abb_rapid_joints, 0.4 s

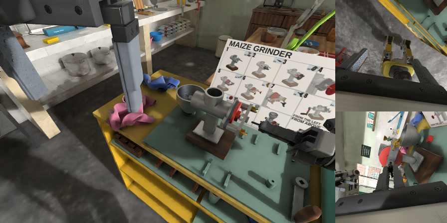R joints 68 75 -101 105 25 40 -78, 443 -188 159, 43 90 0, 45 -21 -87, 11. L joints 114 38 -61 122 -47 113 -82, 245 134 369, 0 0 -100, 0 -100 0, 110. Torso joints 430. Base. Camera 122 15 470, 73 13 -67, 18 -98 0
T_ROB_R: MoveAbsJ [68.3,74.6,-101.0,105.3,24.9,40.2,-77.7], vmax, fine, tool0;
T_ROB_R: g_MoveTo 11.3;
T_ROB_L: MoveAbsJ [114.0,38.4,-60.7,122.5,-47.0,113.0,-81.6], vmax, fine, tool0;
T_ROB_L: g_MoveTo 110.0;
Set_torso [430.3];
Set_base [0.0,0.0,0.0];

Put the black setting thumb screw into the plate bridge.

T_ROB_R: MoveAbsJ [67.4,73.1,-99.8,106.0,26.8,38.1,-79.2], vmax, fine, tool0;
T_ROB_R: g_MoveTo 0.0;
Set_base [0.0,0.1,0.0];
